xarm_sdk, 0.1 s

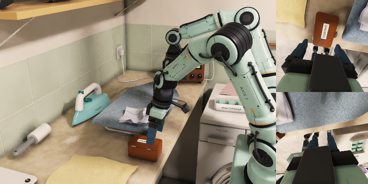R 391 -262 181, 0 0 -100, 0 -100 0, 36. L 367 63 102, 17 0 -98, 1 -100 0, 94. Camera 64 986 654, 34 -86 -37, -93 -37 -1
right.set_servo_cartesian([390.5, -261.6, 181.4, -179.9, 0.1, 0.1])
right.set_gripper_position(323)
left.set_servo_cartesian([367.3, 62.8, 102.1, 179.8, -10.0, 0.6])
left.set_gripper_position(848)

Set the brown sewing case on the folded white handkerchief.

right.set_servo_cartesian([389.2, -264.3, 181.4, -180.0, 0.3, 0.0])
left.set_servo_cartesian([369.1, 59.6, 102.1, 179.6, -10.1, 0.6])
